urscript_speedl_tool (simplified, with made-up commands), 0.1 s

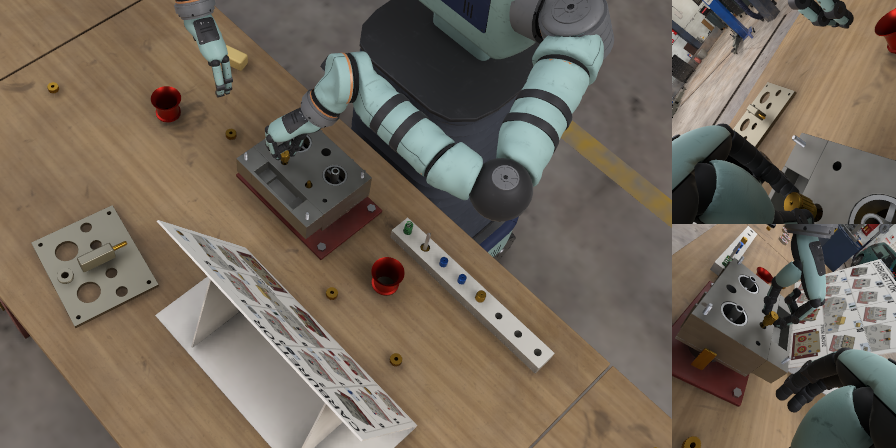R -131 1177 977, 1 100 0, 38 0 -92, 54, tips 13 6 105, 18 73 105, 3 72 105. L -13 1216 847, 0 100 0, 94 0 34, 4, tips 13 -27 104, 13 -50 105, 6 -38 53. Base. Camera 2143, 5 86 50, 100 -6 0

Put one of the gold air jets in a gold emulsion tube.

right: speedl(in_tool([0.000, 0.000, 0.000, 0.00, 0.00, 0.00]), a=5)
right: rq_move(83)
right: set_thumb([0.000, 0.000, 0.000])
right: set_index([0.000, 0.000, 0.000])
right: set_middle([0.000, 0.000, 0.000])
left: speedl(in_tool([0.002, 0.004, 0.026, 0.00, 0.00, 0.00]), a=5)
left: rq_move(255)
left: set_thumb([0.000, 0.000, 0.000])
left: set_index([0.000, 0.000, 0.000])
left: set_middle([0.000, 0.000, 0.000])
set_base([0.000, 0.000, 0.00])
